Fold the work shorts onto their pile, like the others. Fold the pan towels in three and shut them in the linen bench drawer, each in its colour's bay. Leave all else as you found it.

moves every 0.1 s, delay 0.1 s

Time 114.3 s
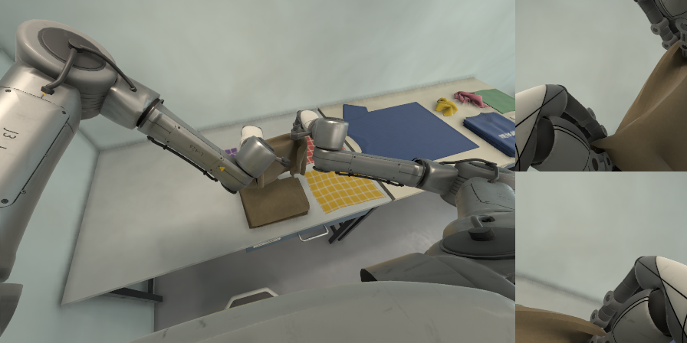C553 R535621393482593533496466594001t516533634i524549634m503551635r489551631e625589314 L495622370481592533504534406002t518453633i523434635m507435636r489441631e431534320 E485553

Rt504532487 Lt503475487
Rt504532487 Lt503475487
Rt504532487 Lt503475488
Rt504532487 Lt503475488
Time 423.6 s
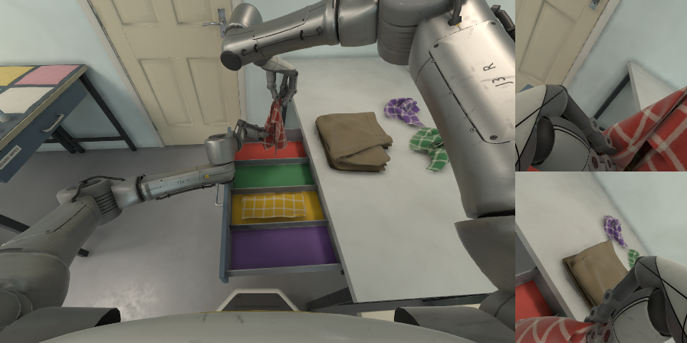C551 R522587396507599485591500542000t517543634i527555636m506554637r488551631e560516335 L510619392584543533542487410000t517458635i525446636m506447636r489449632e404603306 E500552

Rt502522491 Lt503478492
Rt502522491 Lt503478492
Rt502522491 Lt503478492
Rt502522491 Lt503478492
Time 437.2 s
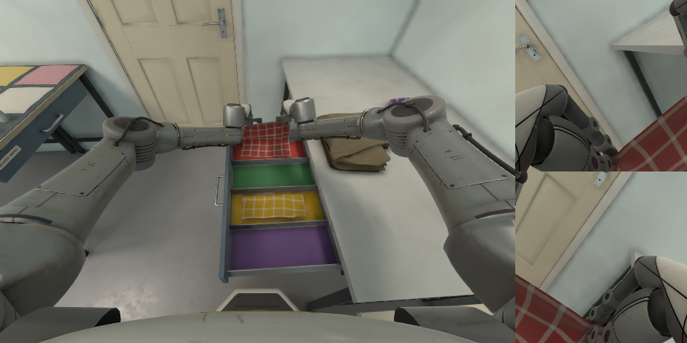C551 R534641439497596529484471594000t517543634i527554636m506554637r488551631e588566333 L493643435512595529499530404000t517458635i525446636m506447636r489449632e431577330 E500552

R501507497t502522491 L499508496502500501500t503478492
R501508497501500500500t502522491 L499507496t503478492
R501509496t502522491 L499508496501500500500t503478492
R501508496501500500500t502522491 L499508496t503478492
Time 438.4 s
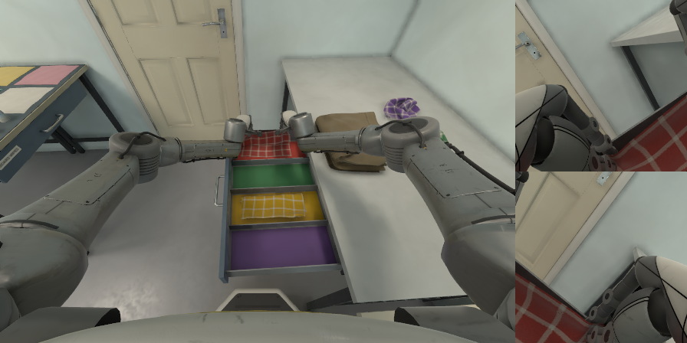C551 R534650434497595531484469594000t517543634i527554636m506554637r488551631e591574330 L493653430511594532499532405000t517458635i525446636m506447636r489449632e430584327 E500552

R501502491t502522491 L500502491t503478492
R501501491499500500500t502522491e501497500 L500502491499500500500t503478492
R501501490t502522491 L500501491t503478492
R500500491t502522491 L499500491t503478492
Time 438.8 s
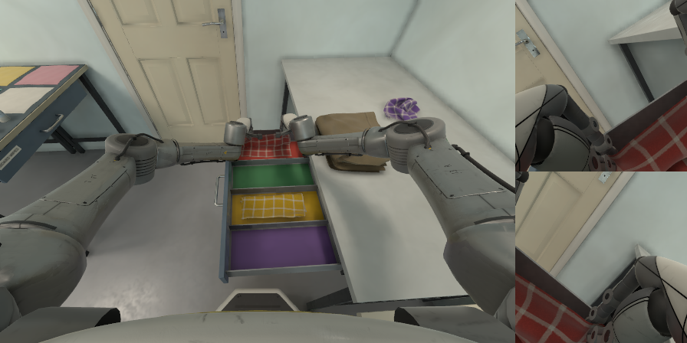C551 R535651430497595530484470594000t517543634i527554636m506554637r488551631e593574330 L493654427511595531499531405000t517458635i525446636m506447636r489449632e428585326 E500552

R500500492499500500500t502522491 L499500492499500500500t503478492
R501499494t502522491 L500499494t503478492e501497502
R501499496t502522491 L500499497t503478492
Rt502522491 Lt503478492
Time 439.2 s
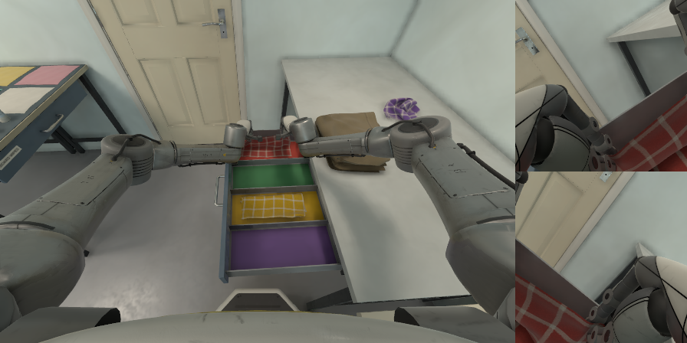C551 R535652427497596529484471594000t517543634i527554636m506554637r488551631e595573330 L494654424511595530499530405000t517458635i525446636m506447636r489449632e427584326 E500552

Rt502522491 Lt503478492
Rt502522491 Lt503478492
Rt502522491 Lt503478492
Rt502522491 L499499498t503478492
R500499497t502522491 L499499497t503478492
R500500496499500499500t502522491 L499499496t503478492
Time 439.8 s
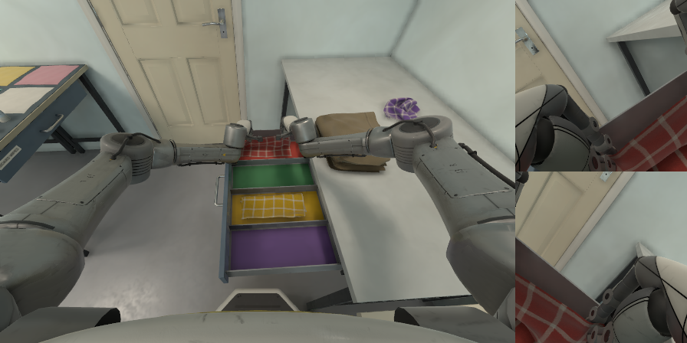C551 R535652427497596529484471594000t517543634i527554636m506554637r488551631e595573329 L493655423511595530499530405000t517458635i525446636m506447636r489449632e426584326 E500552

R500500494t502522491 L500499495499500500500t503478492
R499500493499499500500t502522491 L500499493t503478492
R500500492t502522491 L500499492499501500500t503478492
R500501491499500500500t502522491 L500500491498501500500t503478492
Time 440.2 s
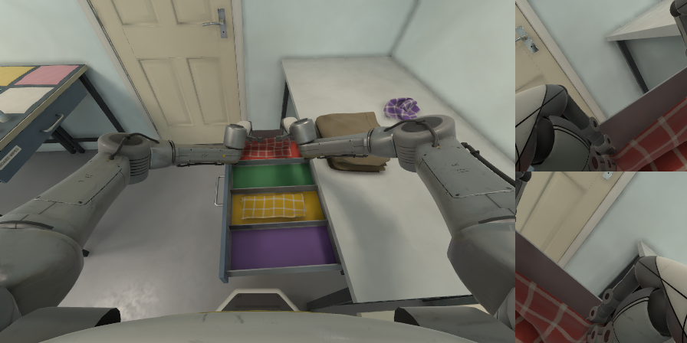C551 R535652425498596528483472595000t517543634i527554636m506554637r488551631e596572329 L494655421511595529499529404000t517458635i525446636m506447636r489449632e425584326 E500552

R500502491498500499500t502522491 L500500491498500500500t503478492
R500502491t502522491 L500499491t503478492
R500502491499500500500t502522491 L500500491498500500500t503478492
R500502492498500500500t502522491 L500500492t503478492
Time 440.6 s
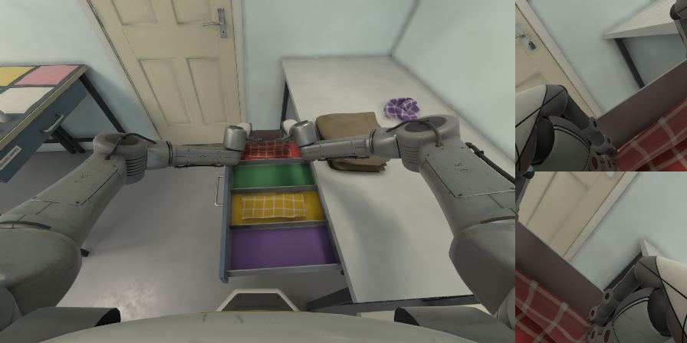C551 R535653421498597526483474595000t517543634i527554636m506554637r488551631e597572329 L494655418511596526499527404000t517458635i525446636m506447636r489449632e423583326 E500552

R499502492t502522491 L499501492498500500500t503478492
R499502492498500500500t502522491 L500502492498500500500t503478492
R499503492497500500500t502522491 L500502492497501499500t503478492
R499503492496500500500t502522491 L500502493496501499500t503478492
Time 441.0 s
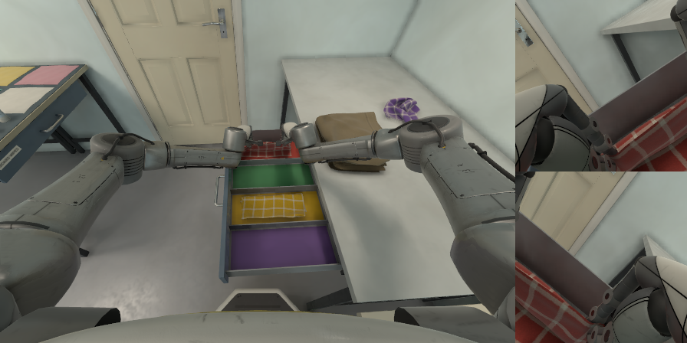C551 R535655418498597523483477596000t517543634i527554636m506554637r488551631e598572329 L494656415511597523499524403000t517458635i525446636m506447636r489449632e422583325 E500552

R500503493496500499500t502522491e494494504 L500504493496500500500t503478492
R501504494496500499500t502522491e494494504 L500505493496500500500t503478492
R500504494496500500500t502522491 L500505494496500500500t503478492
R500506494495500500500t502522491 L500505494496500500500t503478492e505496503
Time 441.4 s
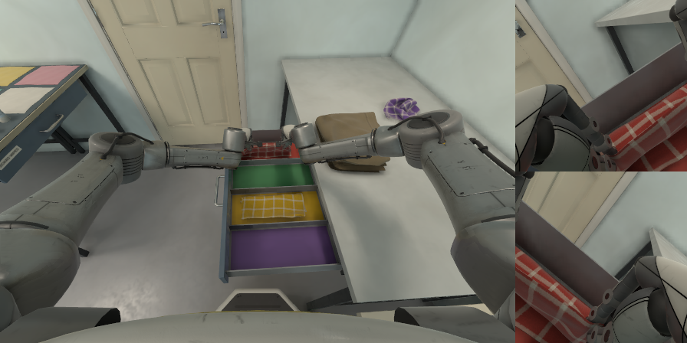C551 R535657416499598517483483597000t517543634i527554636m506554637r488551631e598569329 L494659412512598517499518402000t517458635i525446636m506447636r489449632e421583326 E500552

R500505496495500499500t502522491 L500505495495500500500t503478492
R499505497494500499500t502522491 L500505496494500500500t503478492
R500505497495500499500t502522491 L499505497494500499500t503478492
R501504497496500500500t502522491 L499505497495500500500t503478492
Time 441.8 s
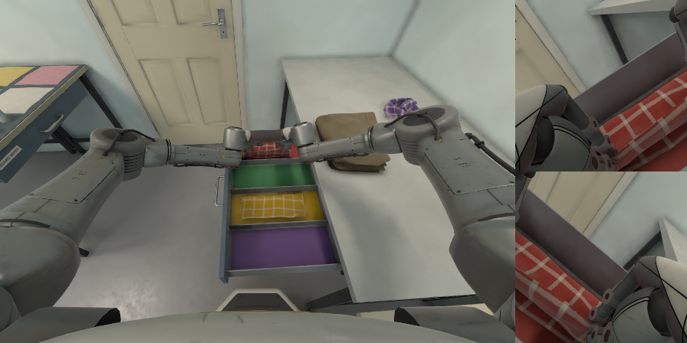C551 R535660414500600510483491598000t517543634i527554636m506554637r488551631e595568331 L494661410513599510499510401000t517458635i525446636m506447636r489449632e423581327 E500552

R500503497496500500500t502522491 L500503498497500500500t503478492
R500501498t502522491 L500501499498500500500t503478492
R500500499t502522491 Lt503478492
Rt502522491 Lt503478492
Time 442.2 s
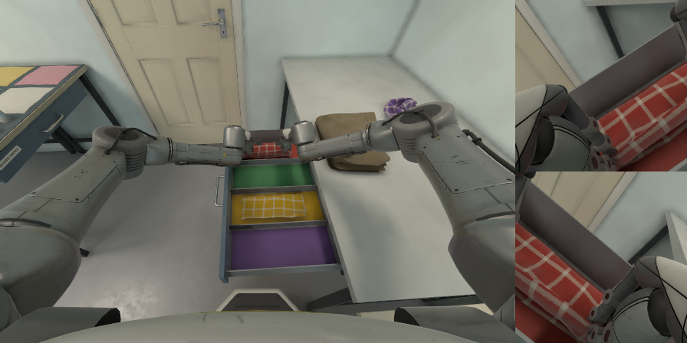C551 R535662413500600505483495598000t517543634i527554636m506554637r488551631e594567331 L494663410513599505499505400000t517458635i525446636m506447636r489449632e424580327 E500552

Rt502522491 Lt503478492
Rt502522491 Lt503478492
Rt502521492i495488495m500492495r500501501 Lt502479492i497512495r500499500
Rt501511495i497498499m501499497r500507501 Lt501489495i499504498m500499498r500493500
Rt499496499i499508500m501511500r500514501 Lt499503498i500490501m500489500r500482502
Rt498488500i499513500m500515500r501516501 Lt498511499i500483501m500487500r500482500
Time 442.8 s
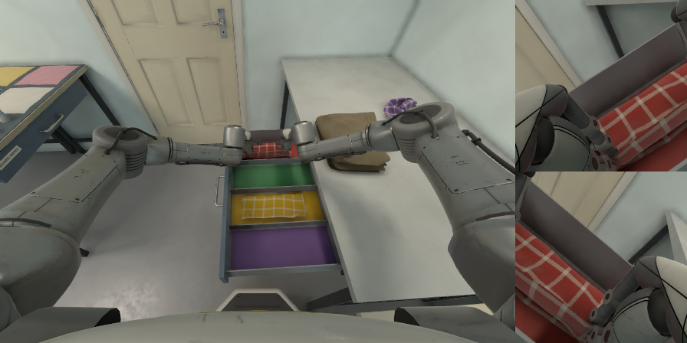C551 R535662413500600505483495598000t517543634i526557637m507556636r488558632e594567332 L494663410513599505499505400000t517458634i526444636m506444635r489441632e424580327 E500552

Rt498486501i500516499m500516500r501510500 Lt498514500i499484500m500486500
Ri499512499m500509499r500508499 Lt498510501i499491499m500490500r500495499
Rt499496500i500505500m500503499 Lt499503500m500495500
hold
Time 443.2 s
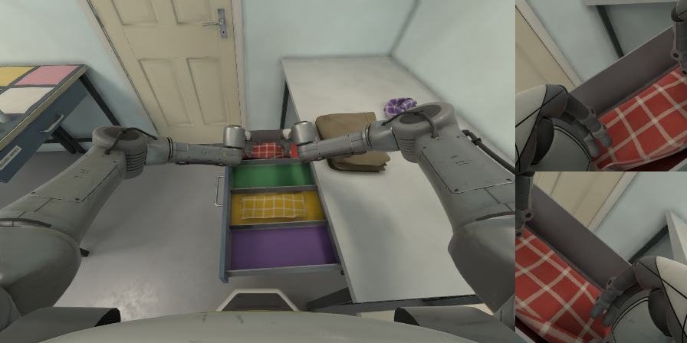C551 R535662413500600505483495598026t515530635i525571635m507571635r489570631e594567332 L494663410513599505499505400025t515470634i525429636m506429635r489429632e424580327 E500552

Rt500501500
hold
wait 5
R500497498 L500498498
R500496497 L500496498
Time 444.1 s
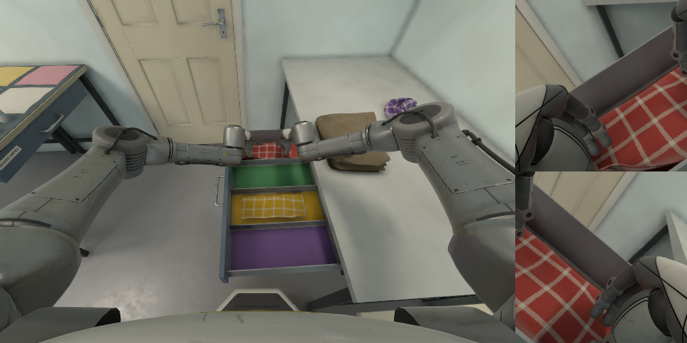C551 R535662413500600505483495598025t515530634i525571636m507571635r488572631e594567331 L494663410513599505499505400025t515470634i525429635m506429635r489429632e424580327 E500552

R500494497 L500493497
R500492497 L500492497
R500490496 L501491496501500500500
R501489495 L501490496
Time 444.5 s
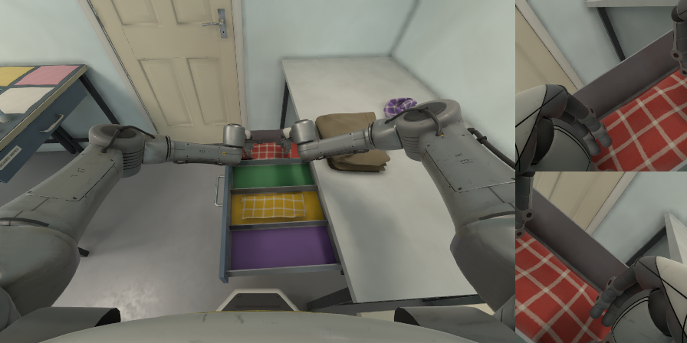C551 R535659413500600505483495598025t515530634i525571636m507571635r488572631e595565331 L494661409513599505499506400025t515470634i525429635m506429635r489429632e423579327 E500552

R501489496501500500500 L500490496
R500489497 L500489497
R500491497e499493502 L499490497501500500500
R500492498e498494502 L499492498
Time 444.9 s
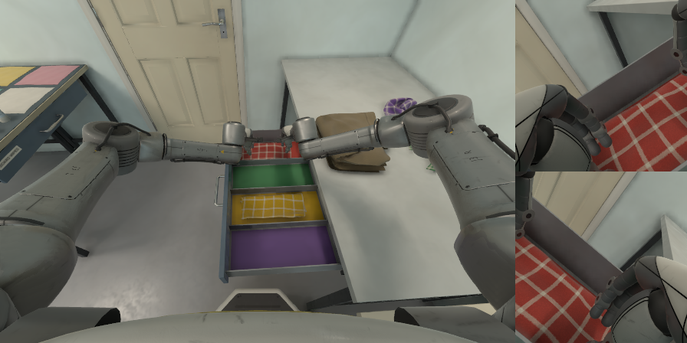C551 R535655411500600506483494598025t515530634i525571636m507571635r488572631e597563331 L495657408513599506499507400025t515470634i525429635m506429635r489429632e421577328 E500552

R499494498500500500500e498497501 L499494498
R499495499e497498501 L500494498
R500497499
hold
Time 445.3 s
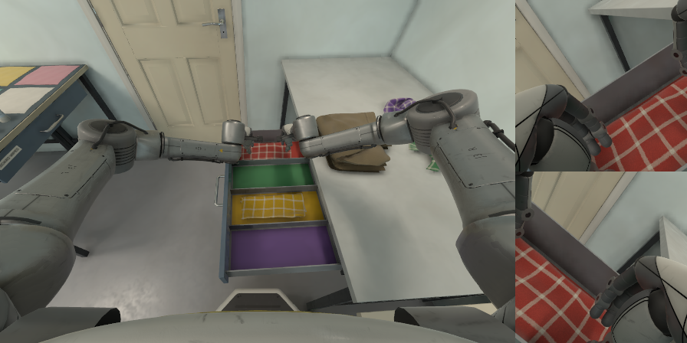C551 R535653411500600506483494598025t515530634i525571636m507571635r488572631e598560331 L494655407513599507499507400025t515470634i525429635m506429635r489429632e419575328 E500552

hold
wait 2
R500494498501500500500t500498500i500502500m500502500r500502500 L501494498t500502500i500498500m500498500r500497500
R500488496t499494500i500505500m500505500r500505500 L502489497501499501500t499506500i500494500m500494500r500494500
R500482495502501501500t499492500i500507500m500508500r500508500 L501483496502499502500t499508500i500493500m500492500r500492500e501490504
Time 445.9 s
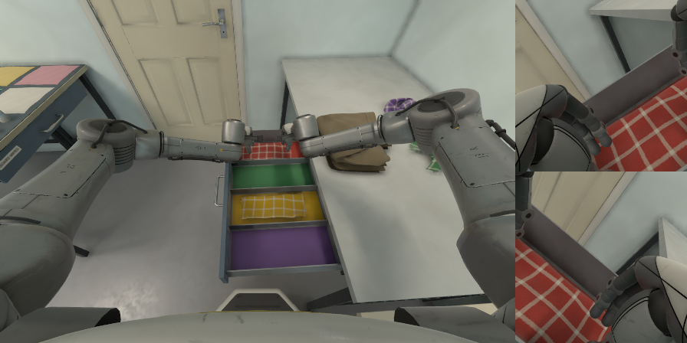C551 R535652411500600507483493598027t515529635i525572636m507572635r488573631e598560331 L495653407513599507499507400027t515471634i525427635m506428635r489427632e419575327 E500552

R501478494502501501500r500506500 L500479494t499506500e498486504
R501474492502501501500 L500474493502499502500e496484503
R502472491502501500500 L500471491502499502500i500499500e496484503
R501471490502501500500 L499470490502499502500e494483502
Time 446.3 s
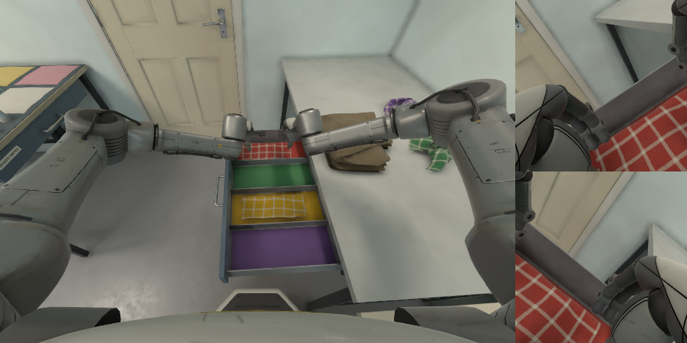C551 R536642408499599510485490598040t514523634i525579636m507579635r488580631e603554330 L495644405510599510500510401040t514478634i525421635m506421635r489420632e417569329 E500552

R499471489502501501500 L497471489502499502500e494483502
R499472488502501501500 L495473489502499502500
R500473488502501500500 L495474489502500502500
R500475488502501500500e506485496 L492475489502500502500e496493501
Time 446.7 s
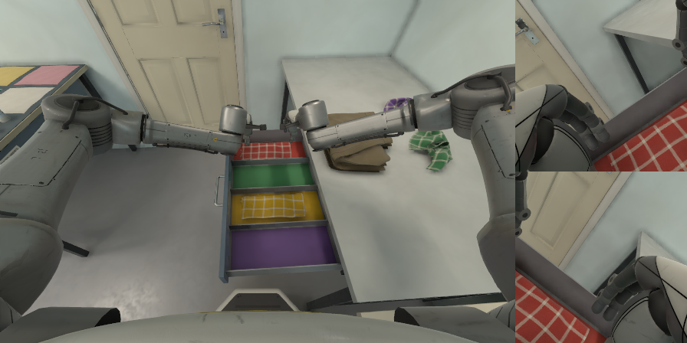C551 R536630404498599514486486598041t514522634i525579636m507579635r488580631e608547328 L493632401507599514502514401041t514478634i525421635m506421635r489420632e413562329 E500552

R498476487503500500500e505485497 L491476488502501502500e489485498
R497478486503500500500 L489477487502501502500e487481497
R497478486502501500500 L488477486503501502500e485484495
R496479485502501500500 L488478485e485488494
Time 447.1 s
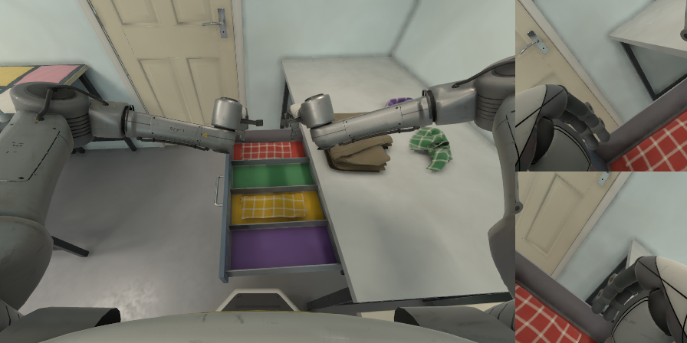C551 R535620399498598518487481597041t514522634i525579636m507579635r488580631e612540326 L489622396504598518500518402041t514478634i525421635m506421635r489420632e407555328 E500552

R496479484502501500500 L487478485502501501500e484487493
R496479484502501500500 L486479483502501502500e486486494
R496480483502500500500 L485480482502501502500e485487493
R495481482502500500500 L484479481502501502500e482488491
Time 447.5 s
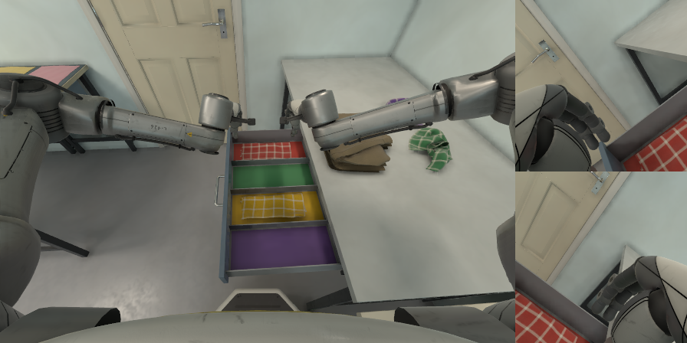C551 R534611392498597522489478597041t514522634i525579636m507579635r488580631e615535324 L483612389502598522498522402041t514478634i525421635m506421635r489420632e398548323 E500552

R494482481503501501500 L483479481502501501500e481486489
R494484482 L484482482502501501500
R495487485502501500500 L486485484502500501500
R496492488 L489491487501500501500
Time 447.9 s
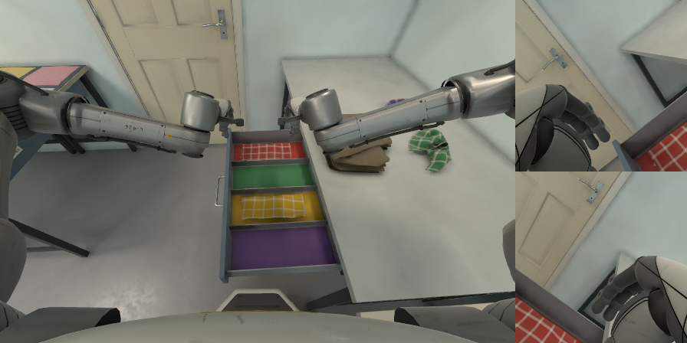C551 R532605385497597526490474596041t514522634i525579636m507579635r488580631e616533323 L476605382501597526497526403041t514478634i525421635m506421635r489420632e391544318 E500552

R497494492 L492493491501500501500
R499496496500500500500 L496496495
L499498497
hold
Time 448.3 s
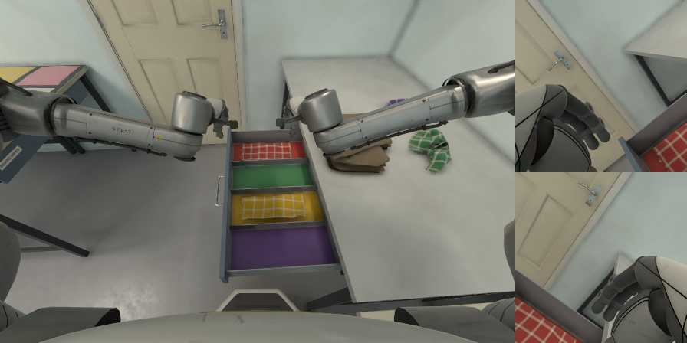C551 R531603383497596526490473596041t514522634i525579636m507579635r488580631e616532323 L474603379500596527497527404041t514478634i525421635m506421635r489420632e388543317 E500552

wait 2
R500499498
R500501499t500498500i500502500m500502500r500502500 L501501500t499503500i500496500m500497500r500497500
R501503500t499495500i500506500m500505500r500505500 L504504500499500500500t499507500i500493500m500493500r500493500
R503507502499499500500t499492499i500509499m500508500r500508500 L507508502498500500500t498510500i500490500m500490500r500490500
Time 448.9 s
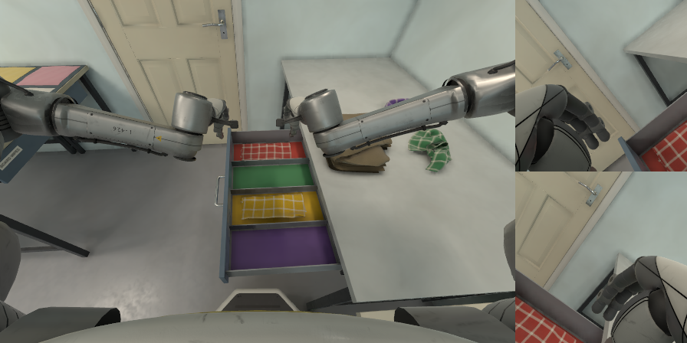C551 R531604383497596526490474596045t514521634i525581636m507582635r488582631e616532323 L475604380500597526497526403047t513481634i525417635m506417635r489417632e389544317 E500552

R504511503497499500500t498490499i500510499m500510500r500510500 L510512504498500500500t498511500i500490500m500489500r500489500
R505515505497499500500t498489500i500511500m500511500r500511500 L513515505497500499500t498511500i500490500m500490500r500490500
R504517506497499501500t498491500i500509500m500509500r500509500 L514518505497499499500t499507500i500493500m500493500
R504519506496499501500 L514519505497499499500e518510512
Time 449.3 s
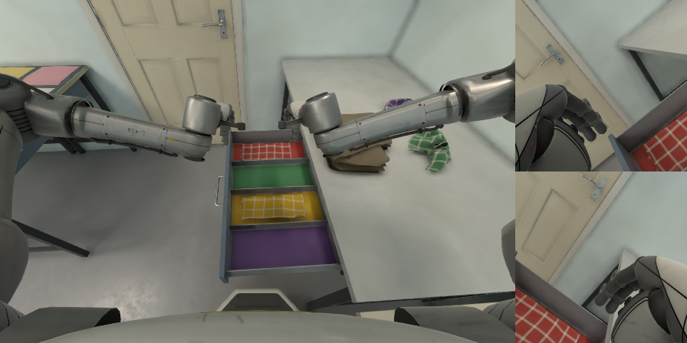C551 R533609385497597523489477597068t512509634i525593635m507593635r488594631e617534323 L479610382501598522497522403071t512493634i525406636m506406635r489405632e392546320 E500552

R505520506496499500500e496507503 L513519506496499499500
R505519506497499500500 L511519506496500499500
R503518506497499501500 L510519505497500499500
R503520506496500501500 L509520505497499499500
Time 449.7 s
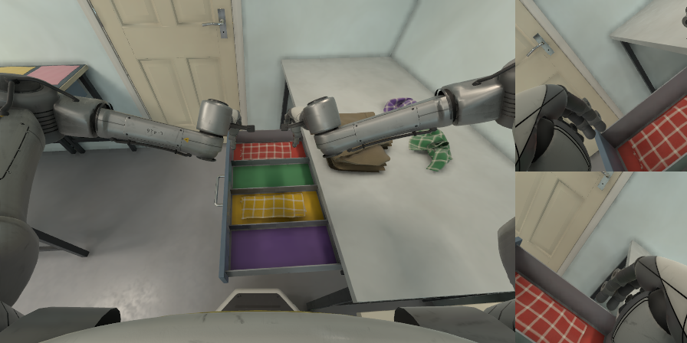C551 R535618388496599516487483598075t511506634i525596635m507596635r488597631e616538323 L485619384502599516498516401075t511494634i525404636m506403635r489404632e400551324 E500552

R503520506496500500500 L508519506497499499500
R504520505497499500500 L508520506497500500500
R504520505497499501500 L508520506497500500500
R503520505496499501500e495510504 L508521506496499499500
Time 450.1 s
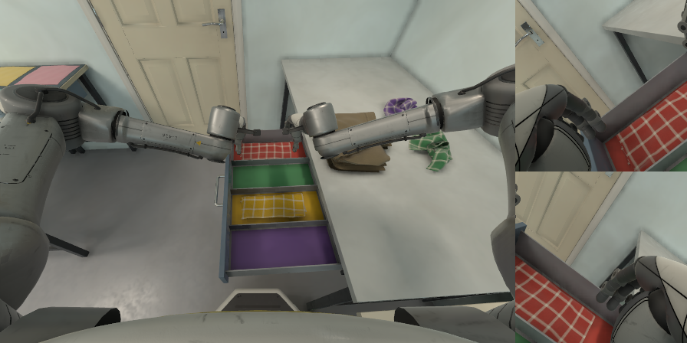C551 R536626391495599511487488598075t511506634i525596635m507596635r488597631e615542324 L488627387502599511499511401075t511494634i525404636m506403635r489404632e404555326 E500552

R502520505496499500500e492508506 L507522506496499499500
R501521505497499500500e491511506 L505522505497500499500
R500521505497499501500e491513506 L504521503497500499500
R500521505496499500500 L503521504497499499500
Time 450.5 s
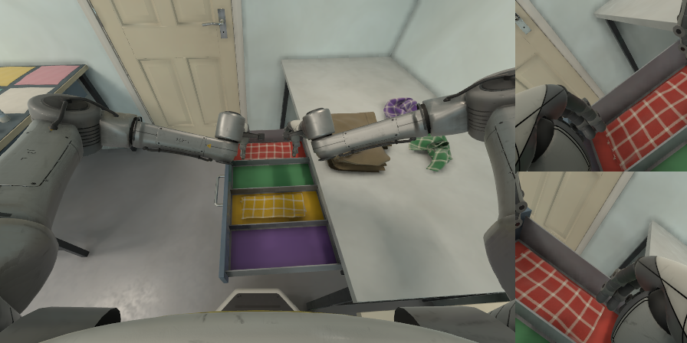C551 R536636393495600505485494599075t511506634i525596635m507596635r488597631e613546326 L491637390503600505500505400075t511494634i525404636m506403635r489404632e409561327 E500552

R500522505496500500500 L503522504496499499500e513512503
R500522506496500500500 L501522506495500499500e512508503
R500522507495500500500 L500522507495500499500
R499521507495500500500 L498523507496500500500
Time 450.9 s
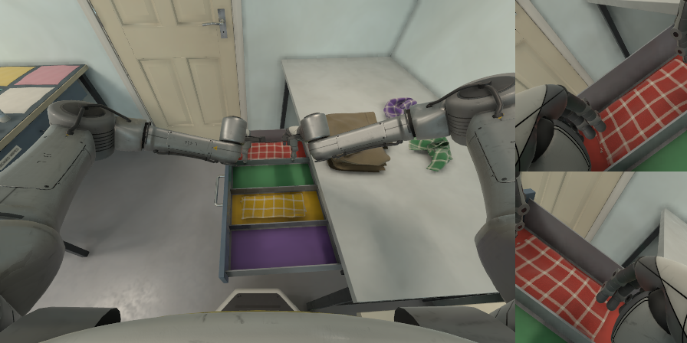C551 R537647396495600497485502599075t511506634i525596635m507596635r488597631e607551328 L492648392505600497501497400075t511494634i525404636m506403635r489404632e414566328 E500552

R499521506496500499500 L498522506496500500500
R500523504497500499500 L498522503496500500500
R500523501498500500500 L499521501
R500521499e490516502 L500521499e509513499
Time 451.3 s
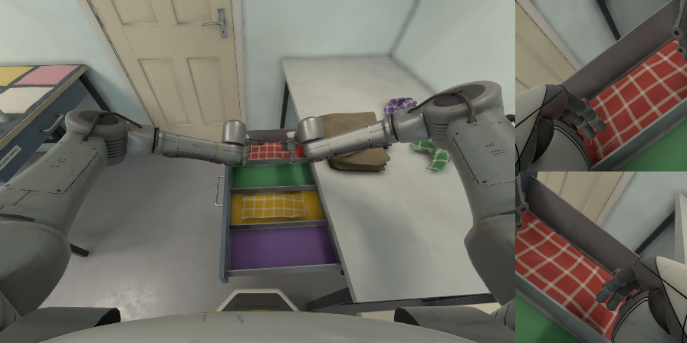C551 R537656398495600491485508598075t511506634i525596635m507596635r488597631e603555330 L491657394505600491501491400075t511494634i525404636m506403635r489404632e417570328 E500552

R499519498 L499519499500500500500
R500515499 L499516499
R500512499 L499512499
R499507499 L500506498
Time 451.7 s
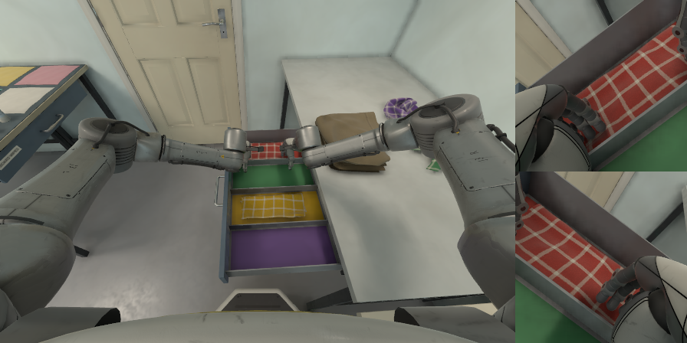C551 R537664398495599491485508598075t511506634i525596635m507596635r488597631e600562330 L491665394505599491501491400075t511494634i525404636m506403635r489404632e420575328 E500552

L500502499
hold
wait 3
R500500498
R500500497 L500500498
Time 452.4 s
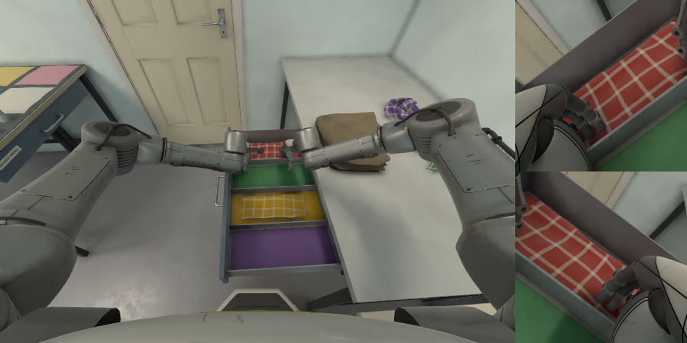C551 R536666398495600491485508598075t511506634i525596635m507596635r488597631e600564330 L491667394505600491501491400075t511494634i525404636m506403635r489404632e420577327 E500552

R500500496 L500501498
R500500497
R500501498 L500500499
L500500499
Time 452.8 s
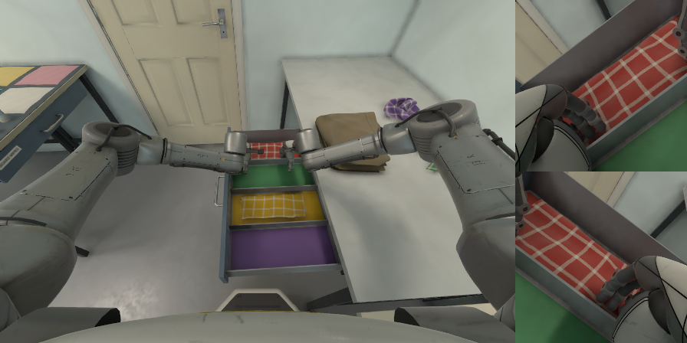C551 R536666397495600491485508599075t511506634i525596635m507596635r488597631e600565330 L491667394505600491501491400075t511494634i525404636m506403635r489404632e420577327 E500552

R500500499 L499501499
R500500499
R500501499 L500500499
L500500499
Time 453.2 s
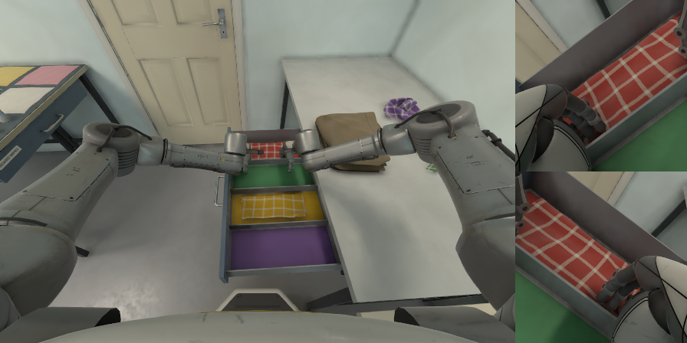C551 R537667397495600491485508598075t511506634i525596635m507596635r488597631e600565329 L491668394505600491501491400075t511494634i525404636m506403635r489404632e420578327 E500552

R500500498 L500501499
R499500499
R499501501 L500500501
R499501502 L499501502
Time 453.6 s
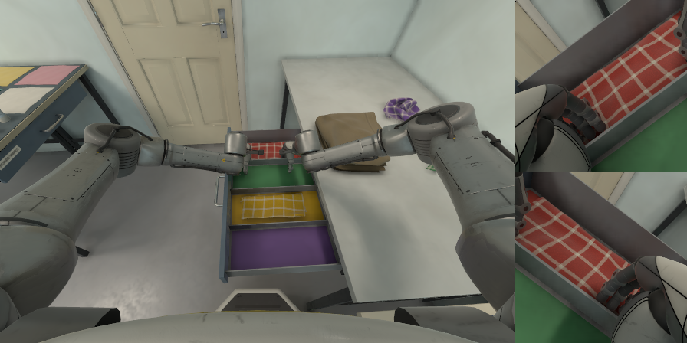C551 R536667397495600491485508599075t511506634i525596635m507596635r488597631e600565329 L491668394505600491501491400075t511494634i525404636m506403635r489404632e421578327 E500552

R499501502 L499501503
R500500502 L499501503
R500500503 L499501503
R500501503 L499500502
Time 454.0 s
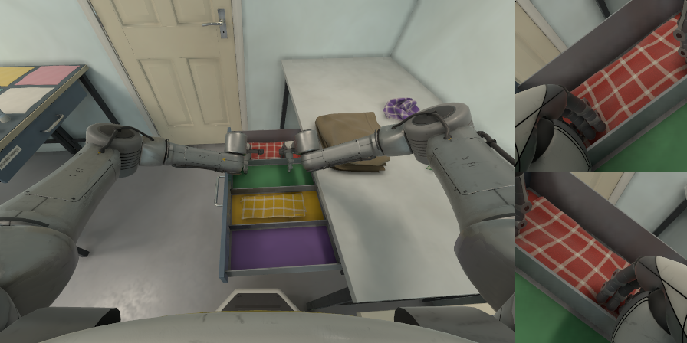C551 R536668399495600491485508598074t511506634i525596635m507596635r488597631e599566330 L491669396505600492501492400074t511494634i525404636m506405635r489404632e422578327 E500552

R499501502 L499500502m500498501
R499500502 L500501503m500497501
R500500503 L500501503
R500501503m500502501 L500500503
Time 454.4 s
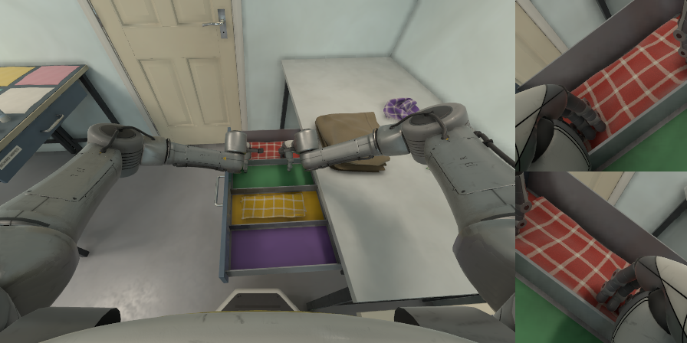C551 R536668400495600492485508599074t511506634i525596635m507595635r488597631e598566330 L491669397505600492501492400074t511495634i525404636m506405635r489404632e422579328 E500552

R500500503 L499500502
R500500502m499503501 L499501502m500497501
R499501502499500500500 L499501503
R499501502m500503501 L500501503m500497501
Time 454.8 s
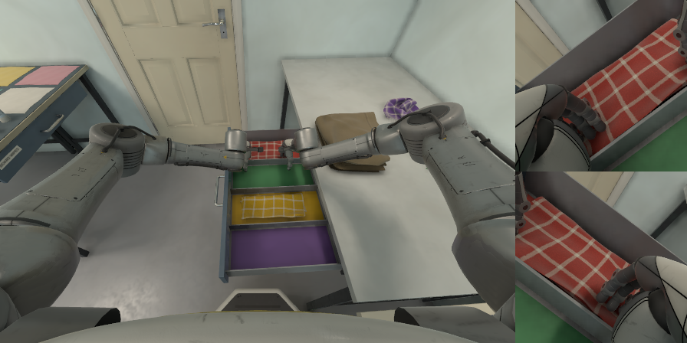C551 R536668402495600492485507599074t511506634i525596635m507595635r488597631e597566331 L491668399505600492501492400074t511495634i525404636m507404635r489404632e423578328 E500552

R500501502m500504501 L500501502
R500501503 L499501502m500497500
R499501503 L499501503
Lm500497500
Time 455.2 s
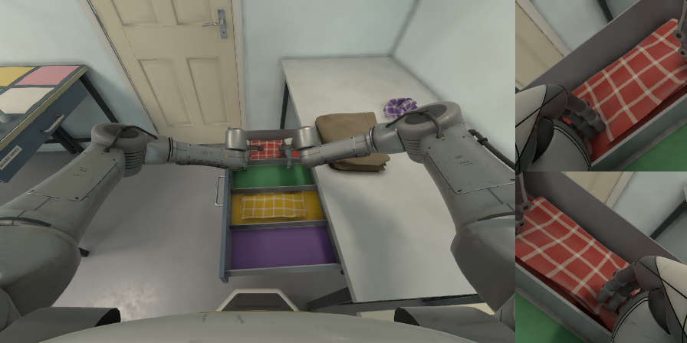C551 R536668404495600491485508599075t511506634i525596635m506596635r488597631e596566331 L491668400505600492501492400075t511495634i525404636m507404636r489404632e424579328 E500552

Lm500497500
hold
R501501499
Rm501504500
R500500499 L499499500
R500498498 L500498500
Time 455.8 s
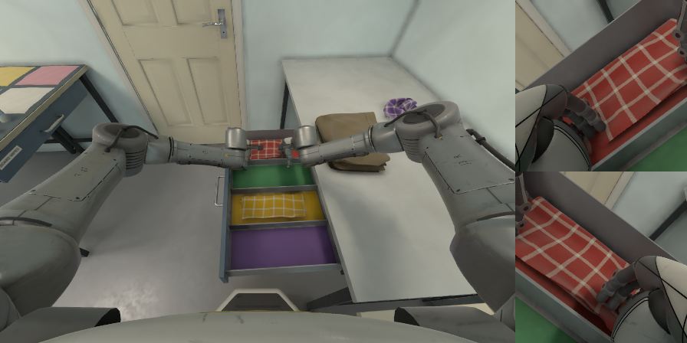C551 R536668404495600491485508599075t511506634i525596635m506597635r488597631e595566332 L491669401505600492501492400075t511495634i525404636m507402635r489404632e424579328 E500552

R500495498m500502500 L500495499m500499501
R500492499m500500501 L500492498
R500489499m500498500 L499489498m500502500
R500487499m500497500 L499488499
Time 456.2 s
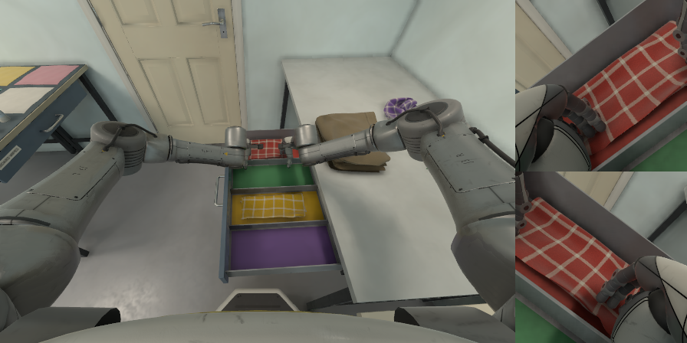C551 R536666404495599491485508598077t511506634i525596635m507600636r488597631e596565331 L491667401505600491501491400076t511495634i525404636m507401636r489404632e424577328 E500552

R500486499 L500487499
R499486499 L500486500m500501500
R499487499 L500487500
R500488498 L499488499
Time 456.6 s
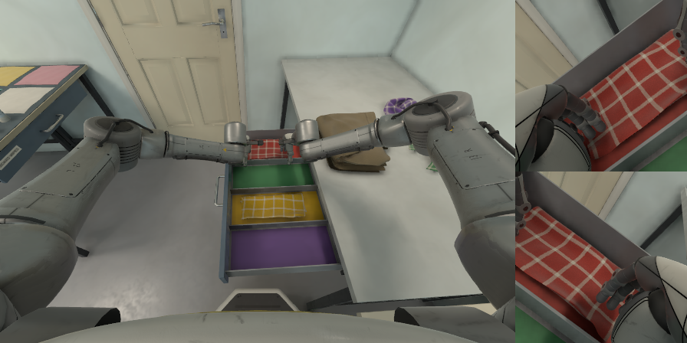C551 R536661404495599491485508598075t511506634i525596635m507597636r488597631e597560332 L491661401505600491501491400075t511495634i525404636m507403635r489404632e422574329 E500552

R500490498 L499491499
R500493499 L500493499
R499496499 L500496499
L500498499
